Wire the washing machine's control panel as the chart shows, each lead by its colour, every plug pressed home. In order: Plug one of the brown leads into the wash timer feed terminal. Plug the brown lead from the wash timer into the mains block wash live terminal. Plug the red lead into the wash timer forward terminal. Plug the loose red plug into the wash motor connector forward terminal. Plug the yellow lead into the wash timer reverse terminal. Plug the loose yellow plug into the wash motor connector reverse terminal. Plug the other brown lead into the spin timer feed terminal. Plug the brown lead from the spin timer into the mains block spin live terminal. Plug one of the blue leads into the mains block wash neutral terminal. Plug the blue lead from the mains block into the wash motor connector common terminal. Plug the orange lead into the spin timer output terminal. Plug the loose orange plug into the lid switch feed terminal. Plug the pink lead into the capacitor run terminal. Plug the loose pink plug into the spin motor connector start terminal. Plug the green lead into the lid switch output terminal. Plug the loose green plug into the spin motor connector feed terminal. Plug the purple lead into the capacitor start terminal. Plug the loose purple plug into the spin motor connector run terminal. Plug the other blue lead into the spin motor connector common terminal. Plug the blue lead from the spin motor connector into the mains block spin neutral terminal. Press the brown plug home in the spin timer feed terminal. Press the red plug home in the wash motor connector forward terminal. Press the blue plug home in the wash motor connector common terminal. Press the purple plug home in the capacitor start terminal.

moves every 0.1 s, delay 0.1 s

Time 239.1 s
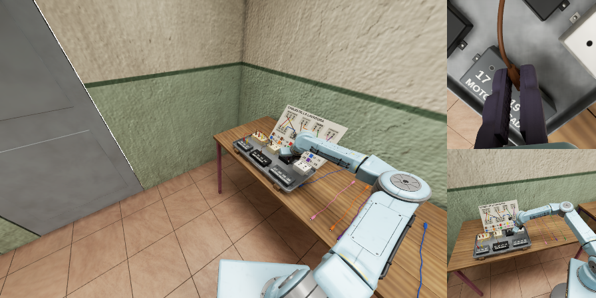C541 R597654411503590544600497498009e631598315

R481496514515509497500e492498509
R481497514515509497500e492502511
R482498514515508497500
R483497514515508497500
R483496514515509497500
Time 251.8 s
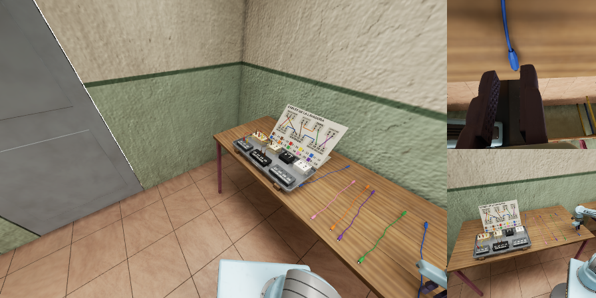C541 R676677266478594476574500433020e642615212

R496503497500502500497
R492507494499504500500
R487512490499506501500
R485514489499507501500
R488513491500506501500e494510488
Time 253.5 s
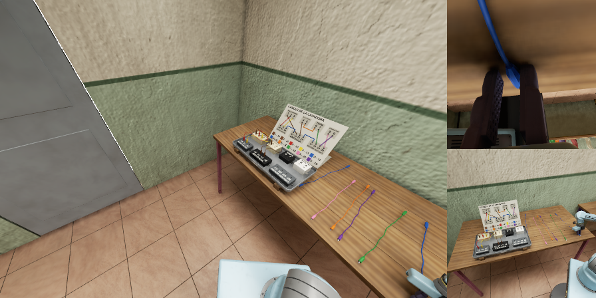C541 R669686261474594477566500425017e639620206

hold
hold
hold
hold
hold
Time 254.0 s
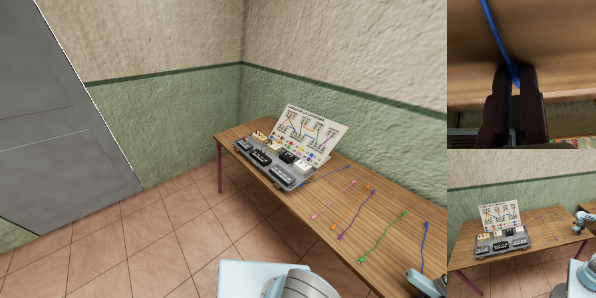C541 R669686261474594477566500425009e639620206

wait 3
R500494501
R501487501
R502480501
R504474502e500480502
R511469509504501495500e499483501
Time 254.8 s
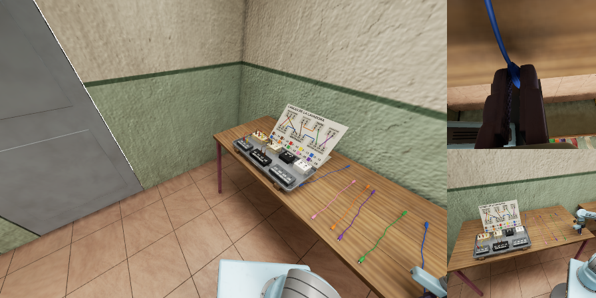C541 R669680262474594477566500425009e639615207

R519466517508501490500e498487499
R521465522510501488500e498492499
R523463524511501486500e499493500
R523464524512501486500e499496500
R522463524512501486500e500497501
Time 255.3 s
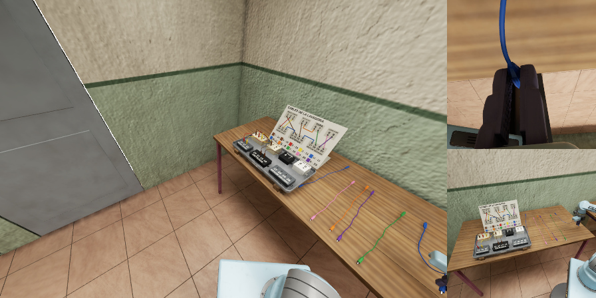C541 R680663272494600494565499424009e639610207

R522463524512501486500e501498502
R522463523512501486500e501499503
R522464523512501486500e503501505
R522462524512501486500e504501507
R520461522512499486500e504502506
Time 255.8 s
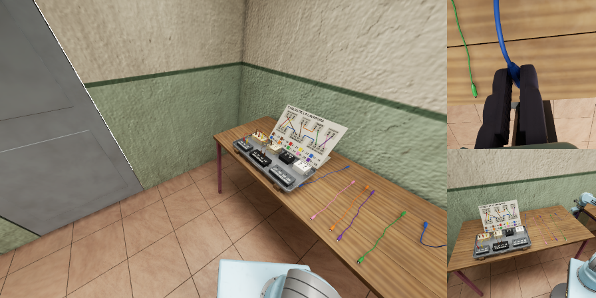C541 R692642285519597516563500422009e639608209

R516464516512497487500e502506502
R512464510512495488500e500509497
R509465507512494488500e499512495
R507465507512493488500e500513496
R507467507512493488500e501514498
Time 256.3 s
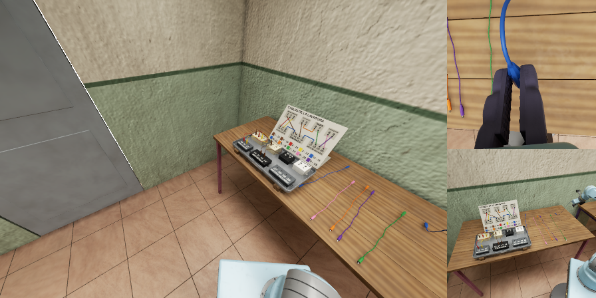C541 R699621292538584539569502428009e640611209

R508465507512493488500e502513500
R508465506512493488500e503514503
R507465507512493488500e504513505
R506467507512493489500e502507503
R501467504511494491500e498497497
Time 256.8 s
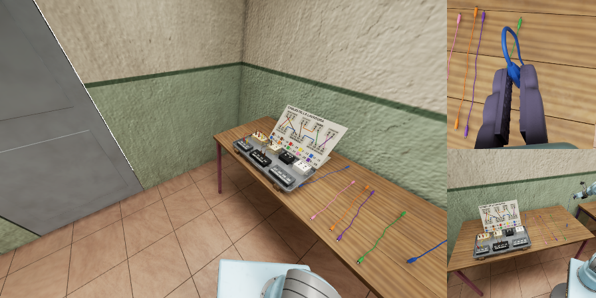C541 R703602296548563562579501438009e641618210

R496470500510495492500e494492490
R493471499509495493500e493489489
R492473499508495494500e493489490
R491472499508496495500e492488489
R491471498508496495500e493488491
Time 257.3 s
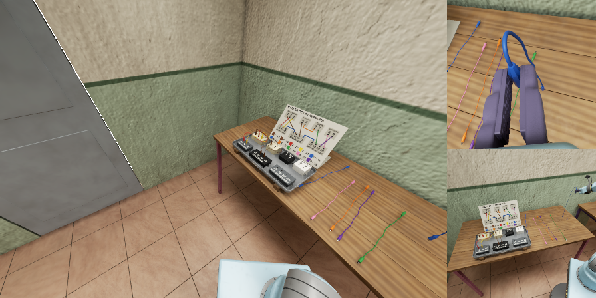C541 R701586296548544575584500446009e638614206

R493478498506496496500e494492492
R495485499505498497500e495495494
R496492502503499498500e497497497
R496497504
R496499505
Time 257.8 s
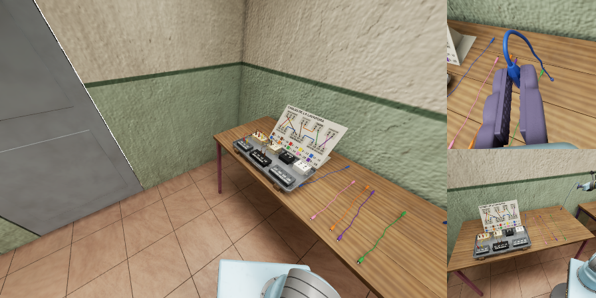C541 R697577296547535581586500450009e636609202

R495500505
R495500505
R494500507
R491500509
R490500511
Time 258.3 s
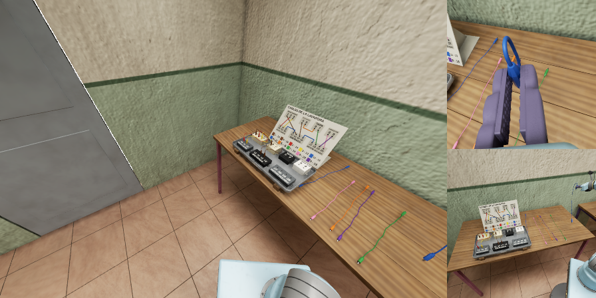C541 R694576299547535581586500450009e635608202

R488500513
R487500514e502496503
R485500516e502496504
R483501518e501494504
R481501521e501491505
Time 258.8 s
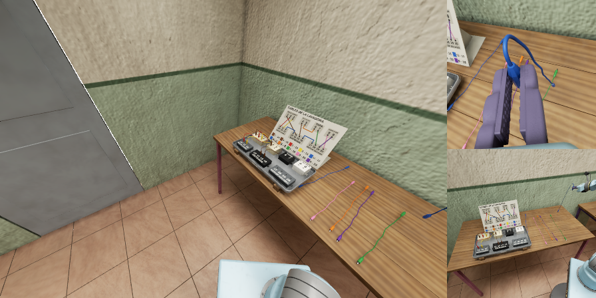C541 R687577307547535581586500450009e636606204

R479500524e502488507
R477501527e502487510
R473501529e502485512
R471501529e502483513
R471501530e503482515
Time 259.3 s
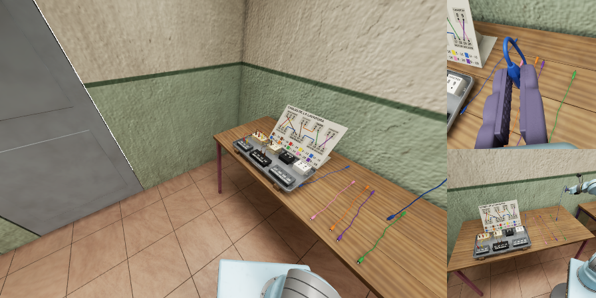C541 R674577321547535581586500449009e636599208

R470501532e503482519
R469501533e503480522
R468501534e503479525
R468500536e503478529
R468501536e503478531
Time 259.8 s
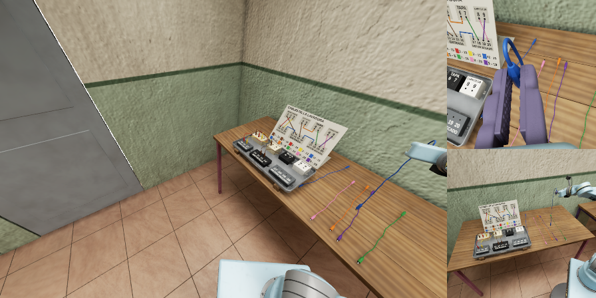C541 R657578339547535581586500450009e638588219

R468501536e502477534
R468500537e500478537
R468500538e498479540
R467500537e496479540
R468501533e495480538
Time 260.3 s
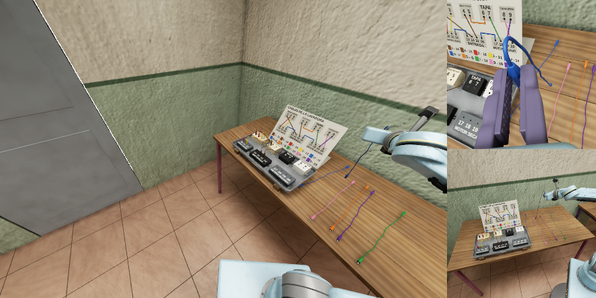C541 R640578359547535581586500450009e638576239

R469501532e494482538
R471501533e492484538
R472500532e490485537
R474499528e490487534
R477499525e490489531
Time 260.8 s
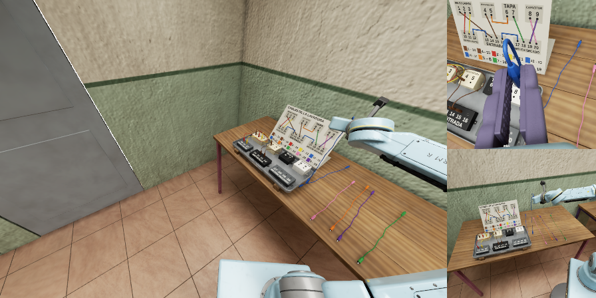C541 R624579377547535581586500450009e634566260

R479500524e490491529
R480500521e490493526
R482500518
R484500516
R485500515
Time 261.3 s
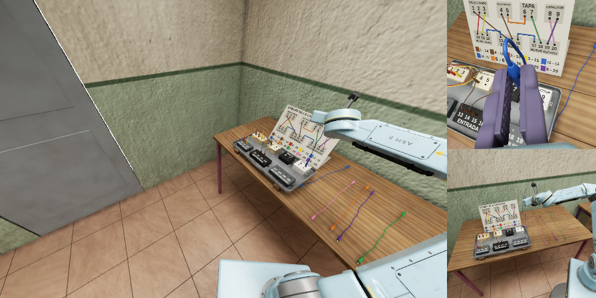C541 R613579389547535581586500450009e629561275

R487500514
R490500512
R492500510e497501512
R493500507
R494500506
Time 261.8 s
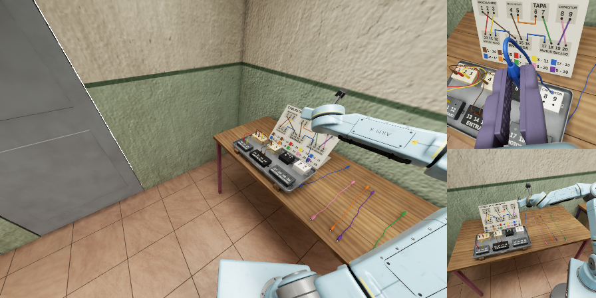C541 R607579395547535581586500450009e625560283

R495500505
R496500505
R496500504
R497500502
R499500501
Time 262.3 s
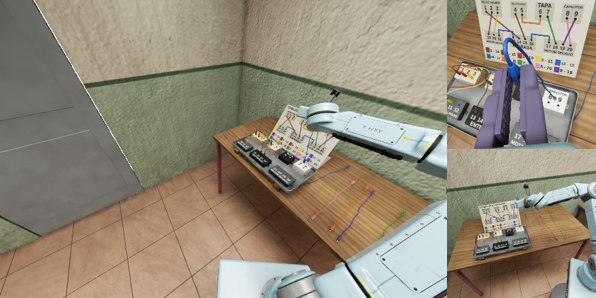C541 R604579398547535581586500450009e623559287

hold
hold
hold
hold
hold
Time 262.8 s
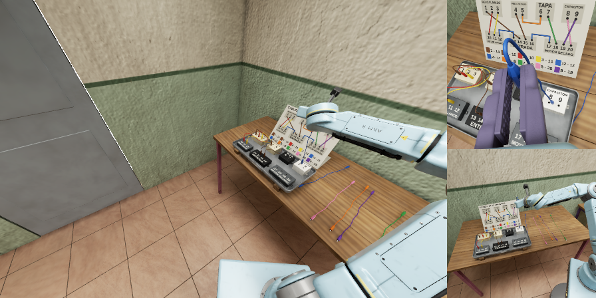C541 R604579398547535581586500450009e623559287

hold
hold
hold
hold
hold
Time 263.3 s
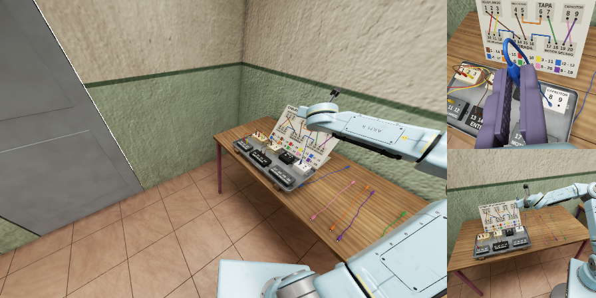C541 R604579398547535581586500450009e623559287

hold
hold
hold
hold
hold
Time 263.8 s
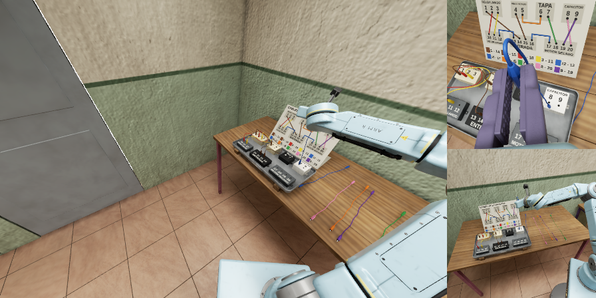C541 R604579398547535581586500450009e623559287

hold
hold
hold
hold
hold
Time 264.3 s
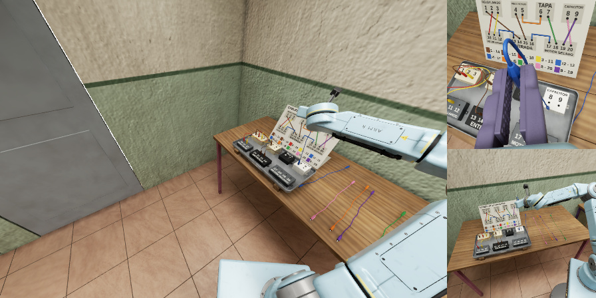C541 R604579398547535581586500450009e623559287

hold
hold
hold
hold
hold
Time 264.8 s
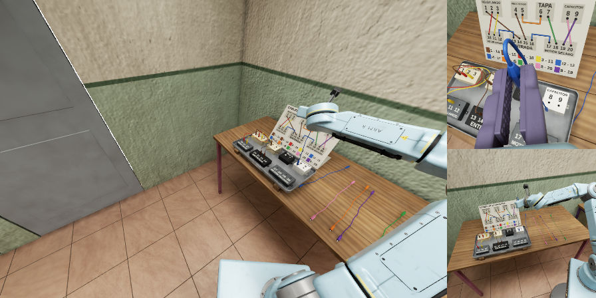C541 R604579398547535581586500450009e623559287

hold
hold
hold
hold
hold
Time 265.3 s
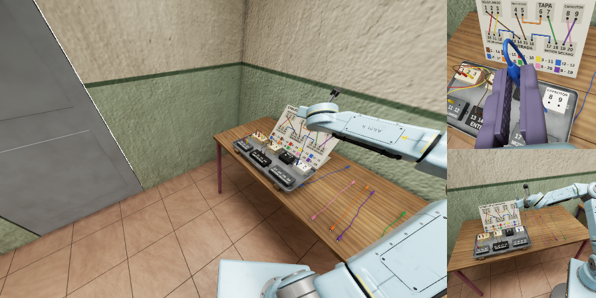C541 R604579398547535581586500450009e623559287

hold
hold
hold
hold
hold
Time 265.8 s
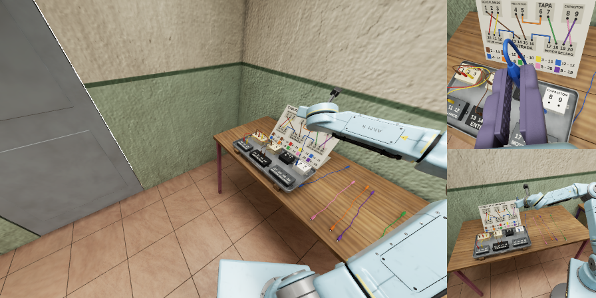C541 R604579398547535581586500450009e623559287

hold
hold
hold
hold
hold
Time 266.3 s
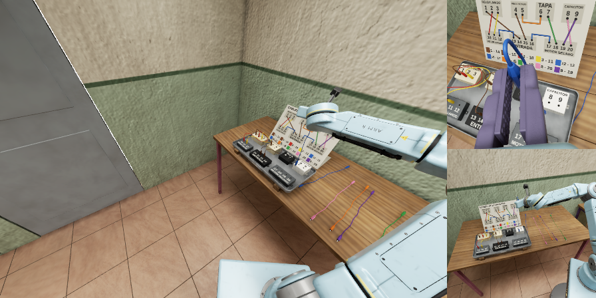C541 R604579398547535581586500450009e623559287

hold
hold
hold
hold
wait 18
R500503499
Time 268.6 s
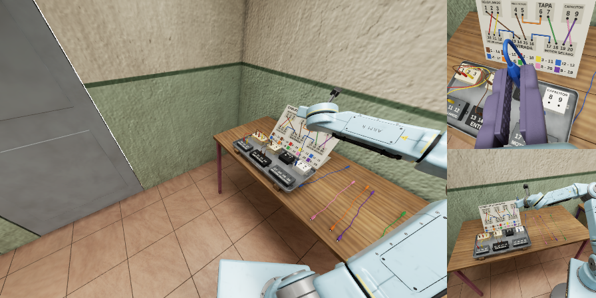C541 R604579398547535581586500450009e623559287

R501507499
R502511499
R503514498e507508501
R503515498
R503515498
